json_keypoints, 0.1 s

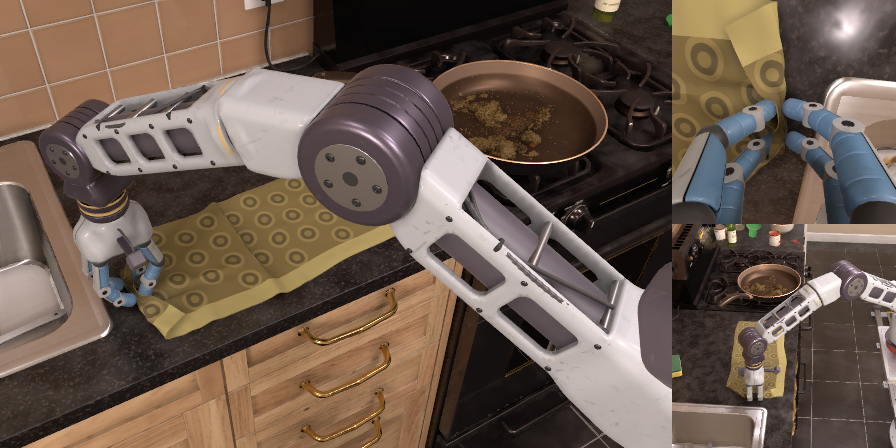R 887 388 30, 0 0 -100, -13 99 0, 4, tips 18 -13 147, 18 7 146, -18 8 148, -18 -9 147. Base. Camera 196 469 772, 62 -37 -69, -50 -87 2
{"arm": {"points": [886.7, 388.5, 150.4, 888.7, 376.3, 30.4, 885.5, 400.0, 30.3], "thumb": [18.4, -13.1, 147.4], "index": [18.4, 6.8, 146.1], "middle": [-18.4, 7.6, 147.5], "ring": [-18.4, -9.5, 147.3]}, "base": [0.0, 0.0, 0.000]}

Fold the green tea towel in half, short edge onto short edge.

{"arm": {"points": [886.8, 388.5, 152.4, 895.9, 323.4, 32.6, 878.3, 452.9, 32.1], "thumb": [18.4, -63.1, 147.4], "index": [18.4, 68.8, 145.1], "middle": [-18.4, 71.6, 143.5], "ring": [-18.4, -71.5, 144.3]}, "base": [0.0, -0.2, 0.000]}
